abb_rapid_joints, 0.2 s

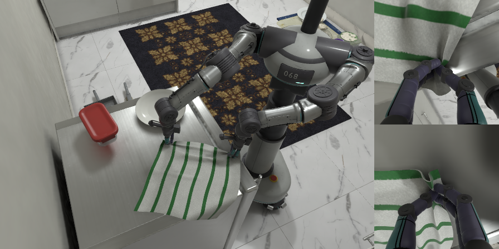R joints 106 5 -41 61 45 -59 125, 411 -351 17, -1 0 -100, -99 -16 1, 0, tips 0 -4 96, 8 2 97, -8 1 97. L joints 89 -17 73 51 96 64 -96, 380 -128 13, 14 -17 -97, -96 -28 -9, 0, tips 0 3 96, 8 -1 98, -8 -5 97. Torso joints 304. Camera 934 -80 860, -58 -22 -79, -36 93 0
T_ROB_R: MoveAbsJ [106.3,5.2,-40.7,60.6,45.0,-59.3,125.5], vmax, fine, tool0;
T_ROB_R: g_MoveTo 0.0;
T_ROB_R: Set_thumb [0.0,-3.8,95.9];
T_ROB_R: Set_index [7.6,2.0,96.7];
T_ROB_R: Set_middle [-7.6,0.9,96.6];
T_ROB_L: MoveAbsJ [89.3,-17.2,72.6,50.8,96.3,63.8,-96.1], vmax, fine, tool0;
T_ROB_L: g_MoveTo 0.0;
T_ROB_L: Set_thumb [0.0,3.5,96.2];
T_ROB_L: Set_index [7.6,-1.0,97.6];
T_ROB_L: Set_middle [-7.6,-5.2,96.8];
Set_torso [304.4];

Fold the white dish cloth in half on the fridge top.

T_ROB_R: MoveAbsJ [108.1,4.6,-41.3,61.9,44.3,-59.8,125.0], vmax, fine, tool0;
T_ROB_R: Set_thumb [0.0,10.7,87.5];
T_ROB_R: Set_index [7.6,-9.0,90.7];
T_ROB_R: Set_middle [-7.6,-9.8,90.9];
T_ROB_L: MoveAbsJ [90.9,-16.5,73.7,52.2,97.1,64.7,-95.1], vmax, fine, tool0;
T_ROB_L: Set_thumb [0.0,-11.4,87.6];
T_ROB_L: Set_index [7.6,12.2,90.1];
T_ROB_L: Set_middle [-7.6,6.6,91.2];
